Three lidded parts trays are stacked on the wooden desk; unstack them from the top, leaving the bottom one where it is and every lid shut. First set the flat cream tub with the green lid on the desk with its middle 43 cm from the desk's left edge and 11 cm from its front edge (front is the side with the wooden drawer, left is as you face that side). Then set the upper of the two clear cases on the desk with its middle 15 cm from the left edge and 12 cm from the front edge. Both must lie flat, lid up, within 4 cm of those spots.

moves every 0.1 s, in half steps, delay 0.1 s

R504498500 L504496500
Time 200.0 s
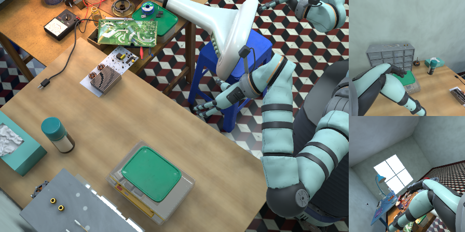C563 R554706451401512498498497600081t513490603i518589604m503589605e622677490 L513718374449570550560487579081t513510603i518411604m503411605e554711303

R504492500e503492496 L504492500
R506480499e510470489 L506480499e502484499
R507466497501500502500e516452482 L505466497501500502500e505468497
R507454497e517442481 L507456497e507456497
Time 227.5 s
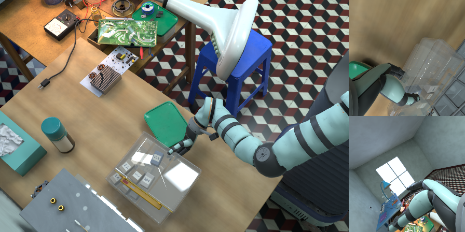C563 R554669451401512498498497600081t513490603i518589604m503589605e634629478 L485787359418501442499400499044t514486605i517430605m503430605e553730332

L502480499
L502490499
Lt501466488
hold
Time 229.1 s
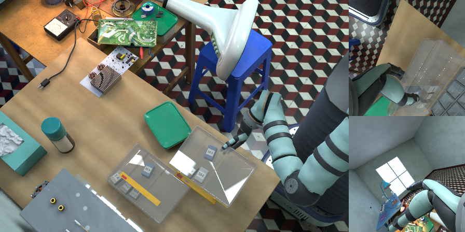C563 R554669451401512498498497600081t513490603i518589604m503589605e634629478 L531782361417514446491401489044t513486605i517430605m503430605e572738315

L566522504504500498500
L544538504502500499500
L529550501e499508507
L518548500500500500500
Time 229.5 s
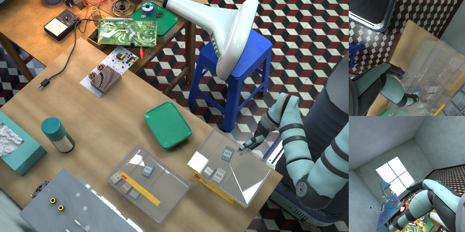C563 R554669451401512498498497600081t513490603i518589604m503589605e634629478 L544789362417516446489402487044t512486604i517430605m503430605e581742314

L510538502
L507528501
L506522499
L504516500
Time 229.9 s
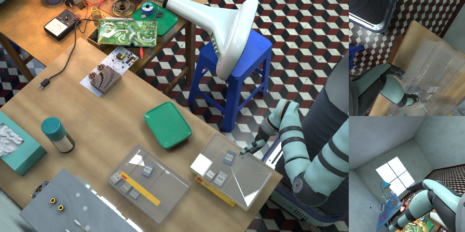C563 R554669451401512498498497600081t513490603i518589604m503589605e634629478 L546798362417516446489402486044t511486604i517430605m503430605e579744316

L503510501
L503504501
hold
hold
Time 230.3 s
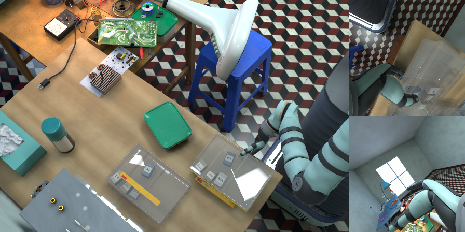C563 R554669451401512498498497600081t513490603i518589604m503589605e634629478 L546800362417516446490401487044t511486604i517430605m503430605e579744317

L500496500501500497500t502474493i501518497m501511498
L499494498503500496500t500491499i500506500m500504500
L501488497510500493500t500501500i500499500m500499500
L501484497514500487500
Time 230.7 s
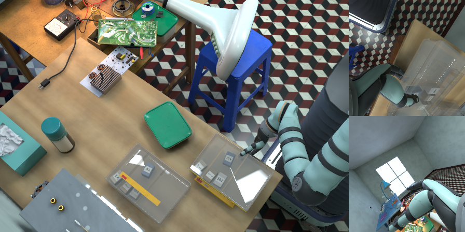C563 R554669451401512498498497600081t513490603i518589604m503589605e634629478 L545800362417518447488402485045t511487604i517430605m503429605e579744317

L497486495520500482500i500499500m500499500
L496490491525500479500t500501500i500499500m500499500
L496492491529500477500t500506500i500495500m500495500
L496496491529500477500t501509500i500494500m500495500
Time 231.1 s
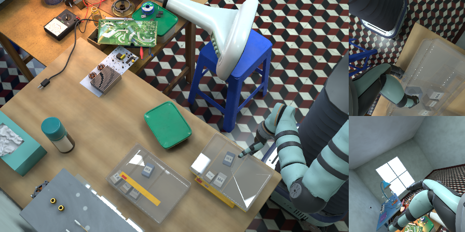C563 R554669451401512498498497600081t513490603i518589604m503589605e634629478 L545799360421538451475408469050t511489604i517427605m503427605e575736310

L495500494527500478500t501512500i500489499m500489499
L497502495525500479500t501513500i500487499m500487500
L498502496524500480500t501515499i501487498m501489500
L501502497520500482500i501491497
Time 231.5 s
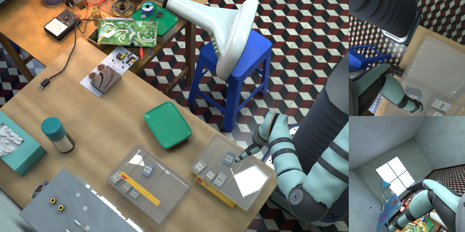C563 R554669451401512498498497600081t513490603i518589604m503589605e634629478 L544800359430559461461422452078t512503604i517412604m503414605e570725303

L507500506513500490500i501495497
L514496515t500501500i500501500
L519492522498500501500i500502501
L524484526495500504500i500502501
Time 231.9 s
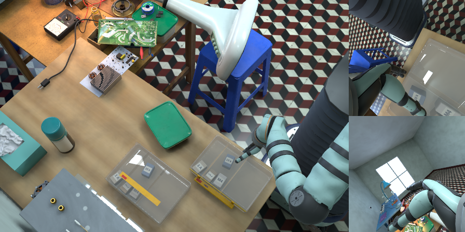C563 R554669451401512498498497600081t513490603i518589604m503589605e634629478 L546801362433566466456428447081t512511603i518411604m504410605e569723302

L525460530493500508500
L527438529489500510500
L524422526485500511500
L518418520485500511500
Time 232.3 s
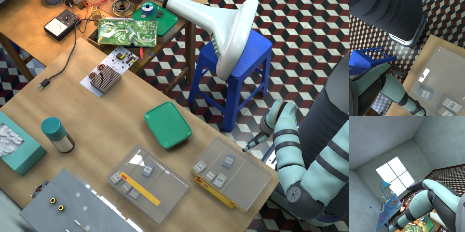C563 R554669451401512498498497600081t513490603i518589604m503589605e634629478 L551791368430560462460422451081t512510603i518411604m504410605e569726305

L510446513491500509500
L504480505
hold
hold
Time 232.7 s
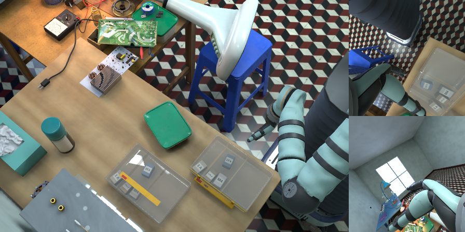C563 R554669451401512498498497600081t513490603i518589604m503589605e634629478 L552782370427555459463418456081t512510603i518411604m504410605e568729308

hold
hold
L504498500
hold
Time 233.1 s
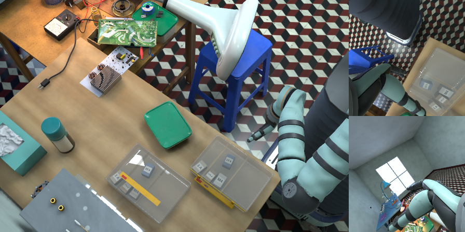C563 R554669451401512498498497600081t513490603i518589604m503589605e634629478 L552782370427555459464418456081t512510603i518411604m504410605e568729308

L503498501
hold
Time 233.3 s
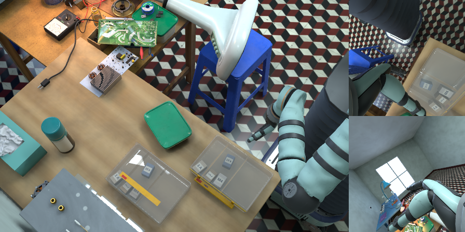C563 R554669451401512498498497600081t513490603i518589604m503589605e634629478 L552782370427555459464418456081t512510603i518411604m504410605e568729308

hold
hold
hold
hold
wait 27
done
